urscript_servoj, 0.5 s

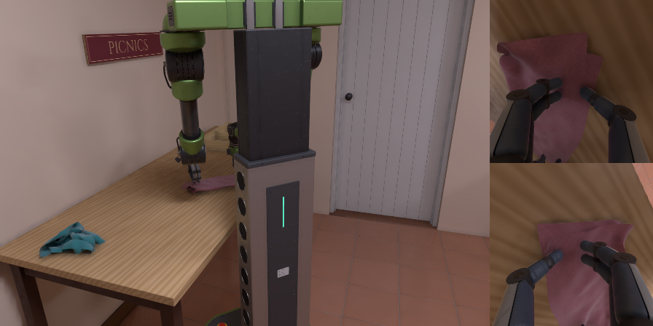R joints -11 11 83 -6 -73 -166, 526 -136 23, -31 0 -95, -95 4 31, 26, tips 0 -21 145, 12 21 146, -12 21 147. L joints -15 16 77 -9 -72 -160, 547 97 23, -31 0 -95, 95 7 -31, 25, tips 0 21 145, 12 -21 147, -12 -21 147. Torso joints 708. Base. Camera -1133 547 726, 86 -37 -34, -41 -91 -3
servoj([-0.1931, 0.1944, 1.4541, -0.0990, -1.2715, -2.9051]) # right
rq_move(203) # right
set_thumb([0.000, -0.021, 0.145]) # right
set_index([0.012, 0.021, 0.146]) # right
set_middle([-0.012, 0.021, 0.147]) # right
servoj([-0.2691, 0.2804, 1.3363, -0.1513, -1.2560, -2.7912]) # left
rq_move(203) # left
set_thumb([0.000, 0.021, 0.145]) # left
set_index([0.012, -0.021, 0.147]) # left
set_middle([-0.012, -0.021, 0.147]) # left
set_torso([0.708])
set_base([0.000, 0.000, 0.0000])

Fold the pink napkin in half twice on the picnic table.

servoj([-0.1565, 0.1896, 1.4572, -0.0855, -1.2693, -2.9431]) # right
rq_move(199) # right
set_thumb([0.000, -0.023, 0.146]) # right
set_index([0.012, 0.022, 0.147]) # right
servoj([-0.2676, 0.2820, 1.3272, -0.1495, -1.2546, -2.7923]) # left
rq_move(191) # left
set_thumb([0.000, 0.027, 0.147]) # left
set_index([0.012, -0.022, 0.147]) # left
set_middle([-0.012, -0.022, 0.147]) # left
set_base([0.000, 0.000, -0.0001])
